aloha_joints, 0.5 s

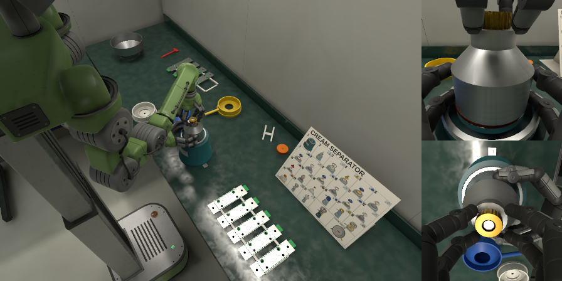R joints -33 -10 74 44 128 138 -21, 449 41 1034, 0 0 -100, -100 -2 0, 30, tips 18 -23 147, 18 23 146, -18 23 146, -18 -23 146. L joints -48 -31 11 90 63 49 11, 439 42 957, 99 -13 -10, -13 -99 0, 84, tips 18 50 146, 18 -50 146, -18 -50 146, -18 51 146. Torso joints 847. Base. Camera 58 -735 1919, 34 54 -77, 83 -55 -2
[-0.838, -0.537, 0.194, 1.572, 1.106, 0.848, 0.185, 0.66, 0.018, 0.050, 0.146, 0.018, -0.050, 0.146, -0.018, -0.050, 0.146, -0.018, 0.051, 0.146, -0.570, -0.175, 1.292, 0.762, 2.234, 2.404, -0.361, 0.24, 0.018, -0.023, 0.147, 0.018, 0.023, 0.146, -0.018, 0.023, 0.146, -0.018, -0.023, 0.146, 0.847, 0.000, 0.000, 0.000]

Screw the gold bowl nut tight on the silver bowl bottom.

[-0.827, -0.545, 0.199, 1.607, 1.147, 0.827, 0.141, 0.14, 0.018, 0.022, 0.143, 0.018, -0.012, 0.140, -0.018, -0.012, 0.140, -0.018, 0.012, 0.140, -0.569, -0.198, 1.330, 0.762, 2.213, 2.433, -0.383, 0.15, 0.018, -0.018, 0.147, 0.018, 0.018, 0.146, -0.018, 0.018, 0.146, -0.018, -0.019, 0.146, 0.840, 0.000, 0.000, 0.000]
